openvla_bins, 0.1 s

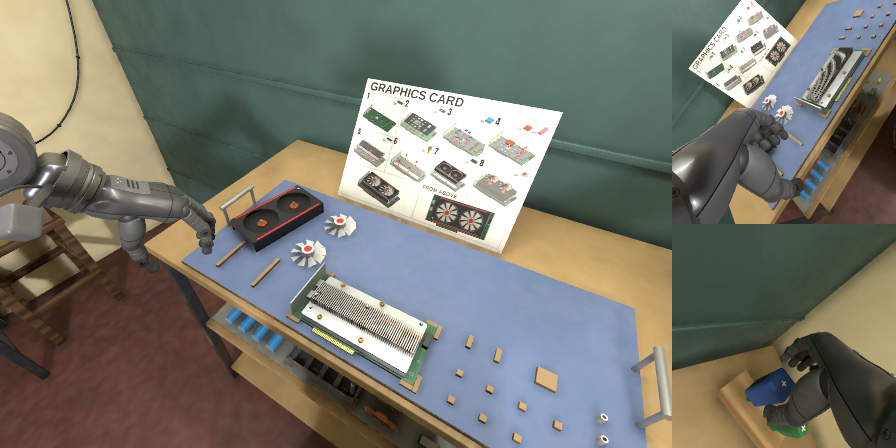R 709 -38 423, 2 74 67, 99 -11 9, 64, tips 15 7 124, 21 86 125, 4 86 125, -12 87 122, -28 89 109. L -229 44 452, 1 74 67, -85 37 -38, 58, tips 15 -10 124, 21 -83 126, 4 -83 125, -12 -84 122, -27 -85 109. Base. Camera 516, -2 -74 -68

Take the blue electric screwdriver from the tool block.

128 128 128 128 128 128 171 128 128 128 128 128 128 128 128 128 128 128 128 128 128 128 128 128 128 128 128 128 154 128 128 128 128 128 128 128 128 128 128 128 128 128 128 128 128 128 128
